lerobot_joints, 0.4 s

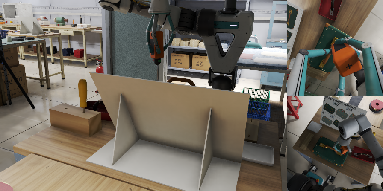R joints 124 57 -94 115 -66 101 58, 404 -186 1049, -3 3 -100, -100 -3 3, 34, tips 0 -9 195, 31 -12 193, 2 28 193. Torso joints 261. Camera 1371 242 1222, -84 -43 -32, -46 89 1
{"j1.pos": 124.5, "j2.pos": 56.9, "j3.pos": -93.6, "j4.pos": 114.6, "j5.pos": -65.8, "j6.pos": 101.0, "j7.pos": 58.4, "grip.pos": 20, "thumb_x.pos": 0.0, "thumb_y.pos": -9.4, "thumb_z.pos": 195.3, "index_x.pos": 31.2, "index_y.pos": -11.8, "index_z.pos": 193.0, "middle_x.pos": 1.6, "middle_y.pos": 28.1, "middle_z.pos": 192.9, "t1.pos": 260.7}

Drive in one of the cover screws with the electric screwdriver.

{"j1.pos": 123.7, "j2.pos": 56.1, "j3.pos": -93.0, "j4.pos": 114.0, "j5.pos": -66.6, "j6.pos": 102.3, "j7.pos": 52.2, "grip.pos": 11, "thumb_x.pos": 2.0, "thumb_y.pos": 3.0, "thumb_z.pos": 190.5, "index_x.pos": -18.8, "index_y.pos": 11.2, "index_z.pos": 183.0, "middle_x.pos": 5.1, "middle_y.pos": -25.3, "middle_z.pos": 179.5, "t1.pos": 260.5}
